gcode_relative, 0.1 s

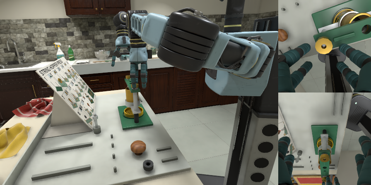R 528 -71 240, -10 24 -97, -92 -38 0, 112, tips 18 -66 131, 19 66 131, -19 66 131, -19 -66 131. L 410 162 202, 0 0 -100, 8 -100 0, 47, tips 19 32 131, 19 -32 131, -19 -31 131, -19 31 131. Base. Camera 295 754 377, 19 -92 -34, -98 -18 -4

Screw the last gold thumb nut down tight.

T2 G91 G1 X1.8 Y-2.1 Z0.1 A0.0 B0.0 C8.3 S47.0
